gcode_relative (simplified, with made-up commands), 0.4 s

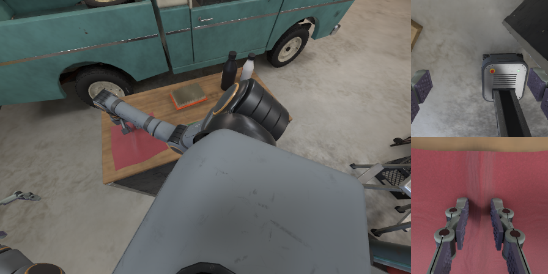R 586 -247 21, 10 -8 -99, -65 -76 0, 26. L 640 218 97, 0 0 -100, 0 -100 0, 106. Camera 81 -57 636, 19 -43 -88, -91 -42 0

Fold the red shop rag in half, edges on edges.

T1 G91 G1 X4.1 Y-2.9 Z-0.2 A-0.5 B0.1 C0.0 S10.0
T2 G91 G1 X0.0 Y-0.1 Z0.0
